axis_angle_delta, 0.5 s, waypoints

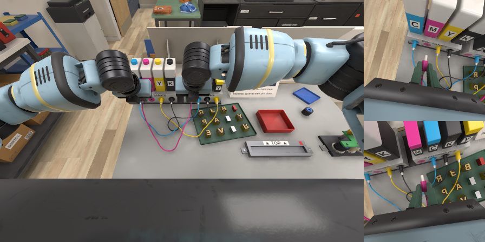R 519 -35 126, 38 0 -93, 1 -100 0, 13. L 519 154 131, 48 0 -87, 1 -100 0, 13. Base. Head 0 54. Camera 149 0 492, 58 0 -81, 0 -100 0

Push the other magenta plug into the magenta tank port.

right position: 3.3 0.1 -5.9; rotation: 0.34 -0.93 0.11 0.2; gripper: 0.0
left position: 3.2 -0.1 -6.2; rotation: -0.50 -0.80 -0.33 0.1; gripper: 0.0
base: 0.0 0.0 0.0
head: 0.0 -0.1
